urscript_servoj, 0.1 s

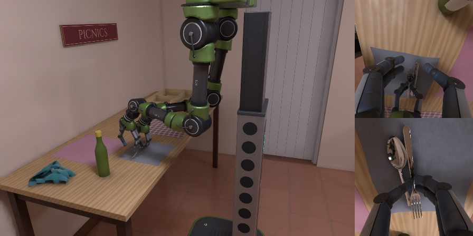R joints -32 5 83 -25 -55 -140, 500 -2 39, 0 0 -100, -100 0 0, 2, tips 0 -10 145, 12 9 147, -12 9 146. L joints -13 -3 105 -11 -63 -163, 501 142 112, -1 -1 -100, 100 5 -1, 39, tips 0 28 145, 12 -28 147, -12 -27 147. Torso joints 760. Base. Camera -222 1261 726, 35 -87 -34, -93 -36 -3
servoj([-0.5617, 0.0840, 1.4559, -0.4324, -0.9646, -2.4353]) # right
rq_move(251) # right
set_thumb([0.000, -0.010, 0.145]) # right
set_index([0.012, 0.009, 0.147]) # right
set_middle([-0.012, 0.009, 0.146]) # right
servoj([-0.2255, -0.0569, 1.8286, -0.1858, -1.1033, -2.8388]) # left
rq_move(176) # left
set_thumb([0.000, 0.028, 0.145]) # left
set_index([0.012, -0.028, 0.147]) # left
set_middle([-0.012, -0.027, 0.147]) # left
set_torso([0.760])
set_base([0.000, 0.000, 0.0000])

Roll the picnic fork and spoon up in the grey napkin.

rq_move(255) # right
set_thumb([0.000, -0.002, 0.142]) # right
set_index([0.012, 0.001, 0.144]) # right
set_middle([-0.012, 0.002, 0.144]) # right
servoj([-0.2261, -0.0553, 1.8262, -0.1903, -1.1036, -2.8488]) # left
set_thumb([0.000, 0.029, 0.145]) # left
set_middle([-0.012, -0.028, 0.147]) # left
set_base([0.000, 0.000, 0.0001])
